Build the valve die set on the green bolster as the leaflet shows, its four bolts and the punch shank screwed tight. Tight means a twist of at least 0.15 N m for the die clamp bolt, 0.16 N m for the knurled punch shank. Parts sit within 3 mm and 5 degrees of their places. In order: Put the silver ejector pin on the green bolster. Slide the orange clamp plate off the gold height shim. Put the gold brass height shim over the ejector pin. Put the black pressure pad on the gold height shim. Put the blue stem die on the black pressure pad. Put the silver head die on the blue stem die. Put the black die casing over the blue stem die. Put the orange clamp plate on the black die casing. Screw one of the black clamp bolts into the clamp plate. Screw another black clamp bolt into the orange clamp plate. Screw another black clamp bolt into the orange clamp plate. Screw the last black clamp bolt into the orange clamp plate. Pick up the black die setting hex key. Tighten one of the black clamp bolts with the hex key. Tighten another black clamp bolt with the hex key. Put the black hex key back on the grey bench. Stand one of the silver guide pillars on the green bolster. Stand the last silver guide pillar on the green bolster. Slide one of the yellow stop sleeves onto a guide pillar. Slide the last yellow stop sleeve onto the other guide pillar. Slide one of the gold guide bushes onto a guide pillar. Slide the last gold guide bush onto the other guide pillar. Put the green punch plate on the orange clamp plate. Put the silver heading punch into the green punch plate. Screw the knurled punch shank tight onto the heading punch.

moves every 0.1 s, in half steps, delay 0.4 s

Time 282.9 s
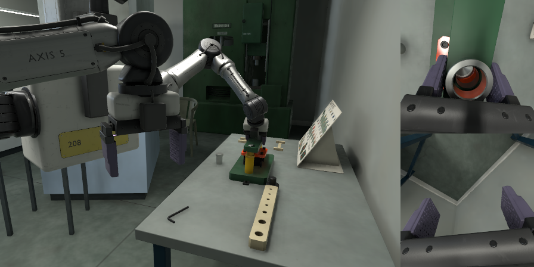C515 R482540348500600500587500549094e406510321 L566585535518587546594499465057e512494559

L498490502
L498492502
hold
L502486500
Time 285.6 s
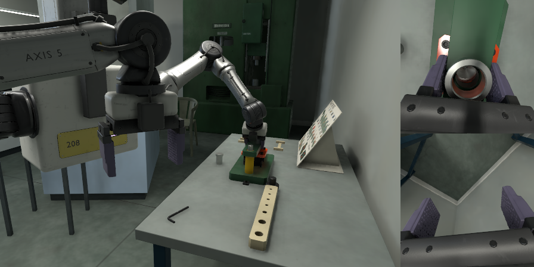C515 R482540347500600500587500549094e406510321 L565589535517587546594500465056e514496559

hold
hold
hold
hold
hold
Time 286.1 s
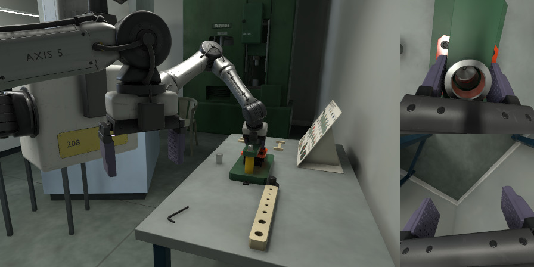C515 R482540348500600500587500549094e406510321 L565589535517587546594500465062e514496559

hold
hold
hold
L498502500
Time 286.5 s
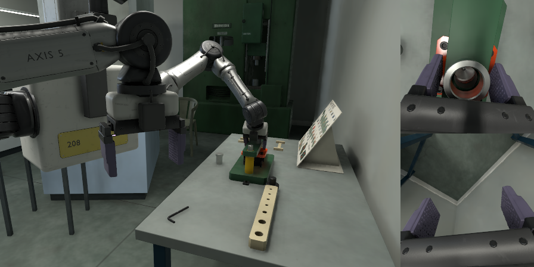C515 R482540348500600500587500549094e406510321 L565589535517587546594500465068e514496559

L496502498
L496502498
hold
hold
L498480500
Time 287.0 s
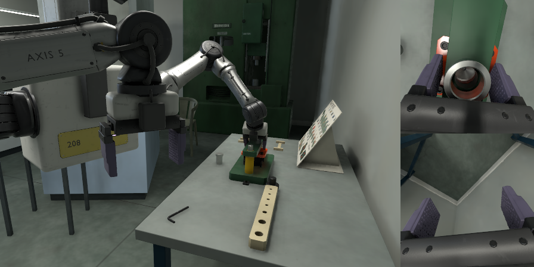C515 R482540348500600500587500549094e406510321 L565589535517587546594500465068e514496559

L498456502498500500500
L494434504494500502500
L488426505490500503500
L469434514488500505500
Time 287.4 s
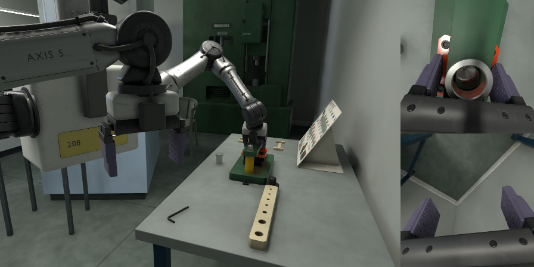C515 R482540348500600500587500549094e406510321 L565588535517587546594500465068e513495559

L448450525485500507500
L423474537479500509500
L409494544475500508500
L403510548475500508500
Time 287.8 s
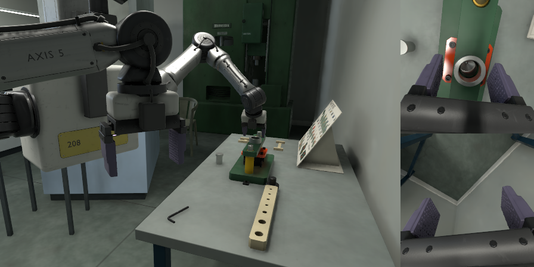C515 R482540348500600500587500549094e406510321 L562574537515590540594500465068e502485560

L407522544475500510500
L421548535473500510500
L438576526475500510500
L459594517477500508500
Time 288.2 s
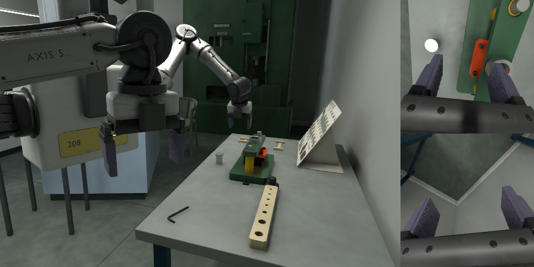C515 R482540348500600500587500549094e406510321 L546571544511596527594499465068e486480564

L475598510481500509500
L488584503487500507500e530550524
L496560500492500503500
L498532500
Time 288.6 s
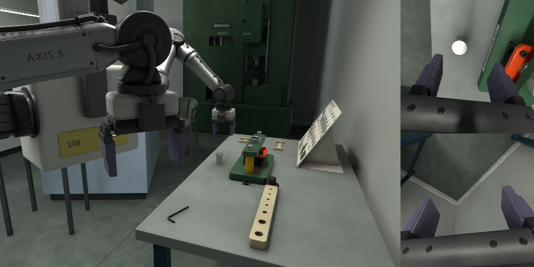C515 R482540348500600500587500549094e406510321 L531583551504600509594499465068e471483570

L500510500
hold
hold
hold
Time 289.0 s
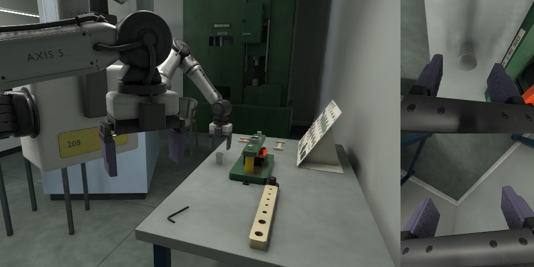C515 R482540348500600500587500549094e406510321 L528599552500600499594500465068e477493575

hold
hold
L502500502
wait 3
L497510490500500500489
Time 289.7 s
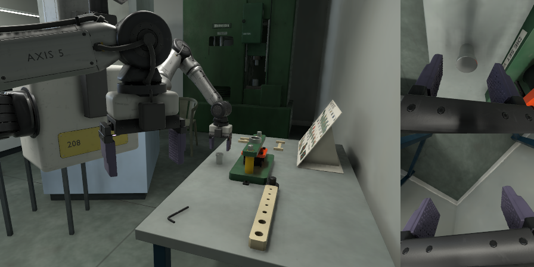C515 R482540348500600500587500549094e406510321 L528600552500600500594500465068e477494575

L493520482
L495526486
L498524494500498500500
L500514500
